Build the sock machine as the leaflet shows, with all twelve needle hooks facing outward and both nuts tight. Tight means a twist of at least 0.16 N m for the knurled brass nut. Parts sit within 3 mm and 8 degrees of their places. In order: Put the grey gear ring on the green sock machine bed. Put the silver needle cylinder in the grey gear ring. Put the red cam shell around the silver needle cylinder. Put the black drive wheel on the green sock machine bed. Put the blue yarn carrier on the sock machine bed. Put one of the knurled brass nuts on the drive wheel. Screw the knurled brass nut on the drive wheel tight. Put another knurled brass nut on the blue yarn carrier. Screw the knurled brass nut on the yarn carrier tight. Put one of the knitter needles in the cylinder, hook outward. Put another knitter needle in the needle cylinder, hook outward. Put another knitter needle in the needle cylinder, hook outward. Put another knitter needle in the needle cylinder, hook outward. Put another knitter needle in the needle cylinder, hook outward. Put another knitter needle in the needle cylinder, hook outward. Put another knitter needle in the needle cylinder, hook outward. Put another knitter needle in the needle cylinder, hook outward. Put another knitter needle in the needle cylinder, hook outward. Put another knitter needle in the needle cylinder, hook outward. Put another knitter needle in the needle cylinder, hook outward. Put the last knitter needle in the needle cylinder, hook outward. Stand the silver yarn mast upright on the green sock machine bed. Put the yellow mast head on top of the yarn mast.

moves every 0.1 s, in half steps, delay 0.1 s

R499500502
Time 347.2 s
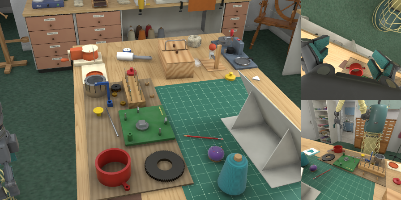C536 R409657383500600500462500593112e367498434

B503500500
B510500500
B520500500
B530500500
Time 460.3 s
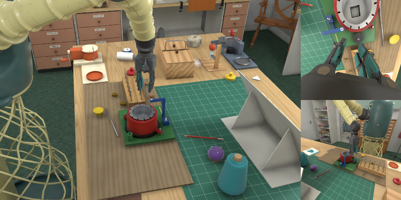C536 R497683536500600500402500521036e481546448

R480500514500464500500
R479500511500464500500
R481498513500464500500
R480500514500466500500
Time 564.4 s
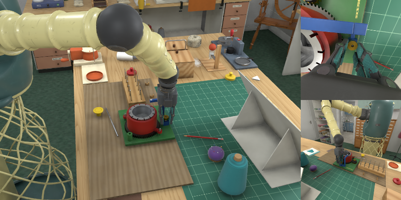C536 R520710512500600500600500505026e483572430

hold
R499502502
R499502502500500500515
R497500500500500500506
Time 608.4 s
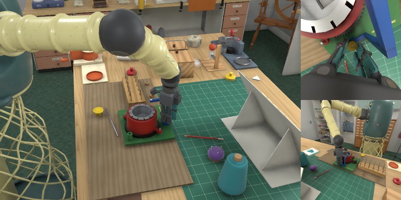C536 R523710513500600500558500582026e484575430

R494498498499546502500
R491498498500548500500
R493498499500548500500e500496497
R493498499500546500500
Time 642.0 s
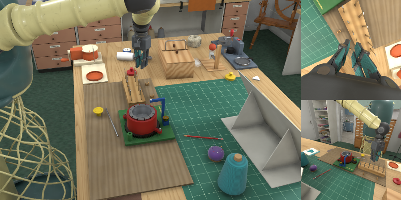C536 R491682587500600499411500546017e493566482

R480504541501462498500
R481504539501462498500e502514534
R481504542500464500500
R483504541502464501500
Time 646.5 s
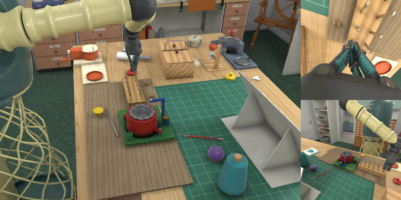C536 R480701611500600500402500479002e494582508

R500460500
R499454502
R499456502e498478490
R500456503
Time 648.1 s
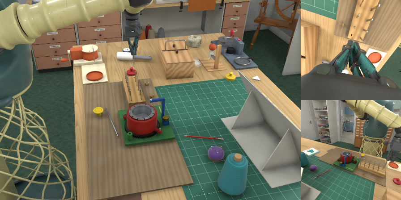C536 R481673610500600500402500480002e492566500

R520458441500530500500
R524470428499534502500e498476426
R526474425499536502500
R525480423499536502500e495480424
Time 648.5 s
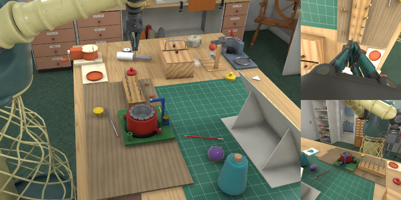C536 R485665597500600500400500502002e491559484

R522478423498536499500
R522482423498536499500e491484425
R523482425499536502500
R525488423499536502500e488492426
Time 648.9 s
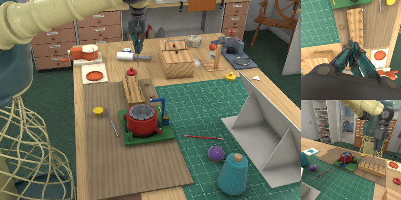C536 R490661580500600500404500529002e489556467

R526492422500536500500
R523498422497536500500e485496429
R523496425497536500500
R523500425499534502500
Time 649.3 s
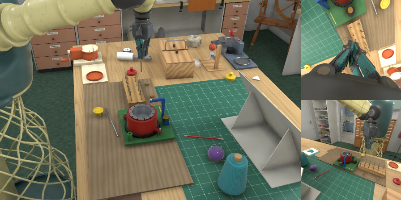C536 R495659563500600500415500553002e485554451

R525500423500534500500e481504428
R525500423498536499500
R523500422498536499500e476506431
R525500423499536502500
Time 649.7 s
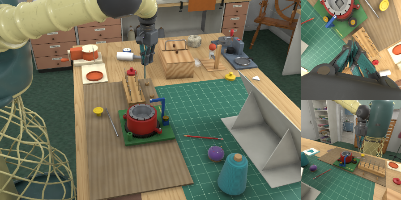C536 R500659549500600500430500571002e482554439

R525498423499536502500
R525498423497536500500e473510434
R523498422497536500500
R523500422499536502500
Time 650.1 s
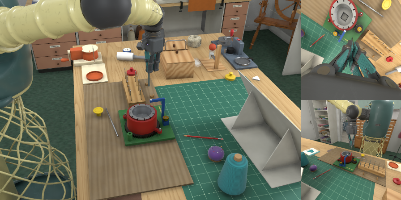C536 R506659529499600500455500589002e474557420

R522504426499534502500e469516441
R517522441497526500500
R512540462498516499500
R506536484498508499500
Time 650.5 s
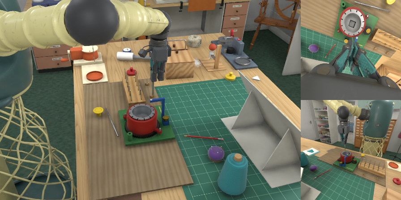C536 R510662515498600500476500597002e470561411

R503522497
R499518502
R497522500500500500500e507512501
R500524500
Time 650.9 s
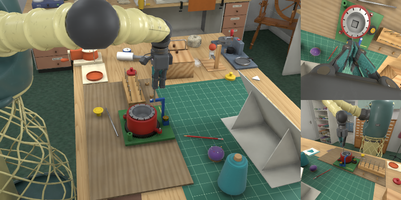C536 R511668513499600499478501597002e471563412

R500524500
R499526502
R499522502
R499516502
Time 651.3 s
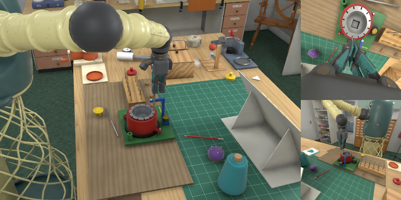C536 R511674513498600499478500598002e472565413

R499512502
hold
R499502502
hold
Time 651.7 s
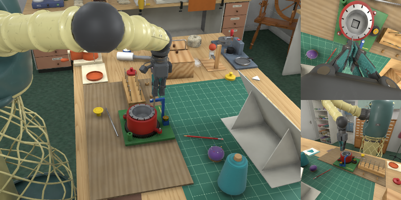C536 R511676513499600499478500598002e473565413

hold
hold
R497500500
hold
R497504500
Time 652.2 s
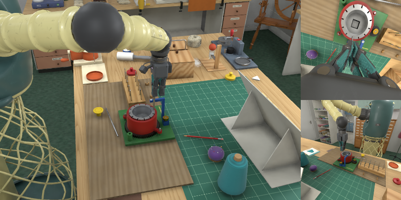C536 R511676513499600499478500598002e473565413

R499506502
R499508502
R499508502e501510498
R500508500
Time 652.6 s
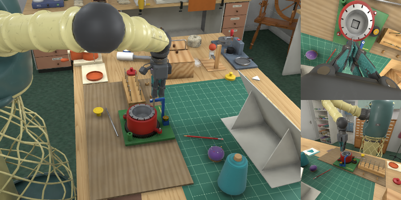C536 R510678513499600499478500598002e473566414

R500506500
hold
R499502502
hold
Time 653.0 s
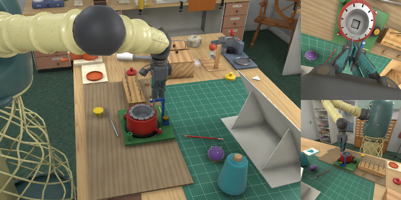C536 R511679513498600499478500598002e473567413

hold
R499502502
R502508501
R502514501
R499520502
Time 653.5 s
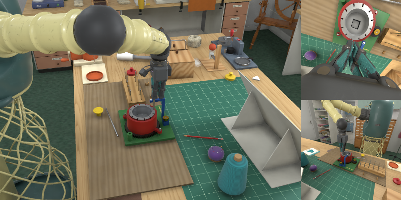C536 R511680513499600499478500598002e474567414

R499522502
R500520500
R500520500
R499518502
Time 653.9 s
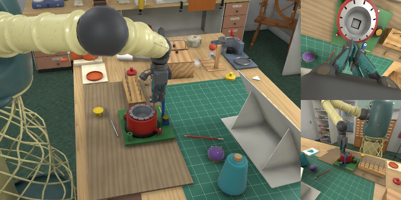C536 R511685513498600499478500598002e475569416

R499516502
R499510502e501510498
hold
R498500499
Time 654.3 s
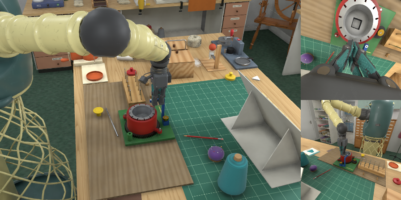C536 R511688513498600499478500598002e476570416

hold
R499500502
hold
hold
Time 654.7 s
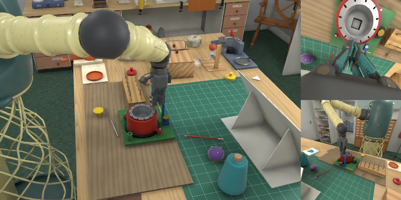C536 R511688513499600499478500598002e476570416

R499500502
R499502502
hold
hold
R500500500500500500514
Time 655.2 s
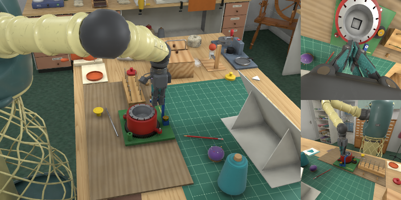C536 R511688513499600499478501598002e476570416

R500500500500500500504
R499498502
hold
hold
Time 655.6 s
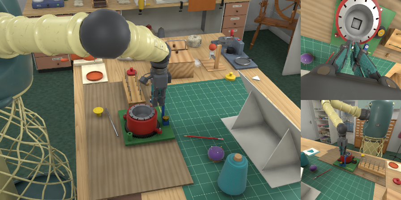C536 R511688513499600499478501597010e476570416

hold
R500486500
R500470500
R500456500
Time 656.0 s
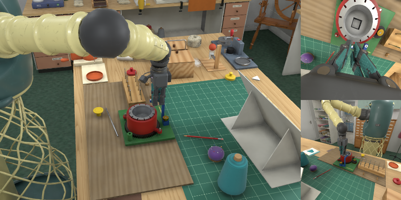C536 R511685513499600499478500598010e475569415

R497450503e488484487
R493458517500492500500
R488474535500484500500
R484480555501474498500
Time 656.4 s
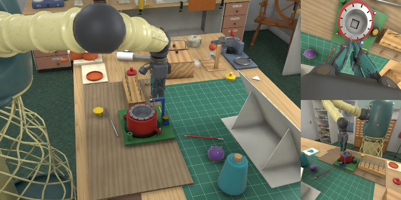C536 R509677517499600499472500596010e474565416

R479480567501468498500e523486544
R476486570501466498500
R476496570500466500500
R477502568500466500500e525496559
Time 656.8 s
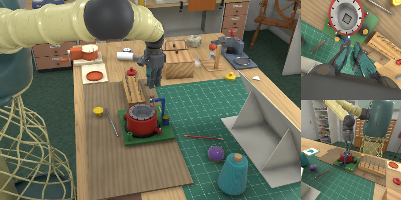C536 R505674531500600500449500586010e480562428

R479500569500464500506
R477500568500464500500
R476500567502466501500e522500557
R476502567502466501500
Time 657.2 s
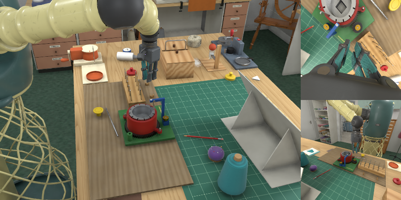C536 R501674544500600499431500572016e484561438

R477504568500466500500e519504560
R477504568501466498500
R477504568501464498500
R477502568502464501500e515506561
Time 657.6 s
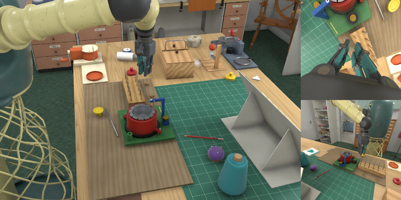C536 R496675560500600499413500549016e489561455

R475506568502466501500
R477506568500466500500e512512562
R479506567501466498500
R476510567500466500500
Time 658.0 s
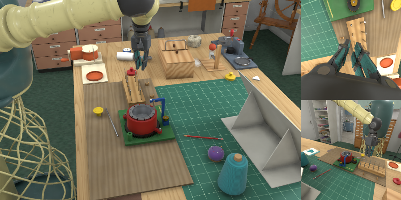C536 R492676573500600499404500528016e491563465

R477512568500464500500e509514566
R477516568501464498500
R477520568503466500500e508522563
R479518567502466501500
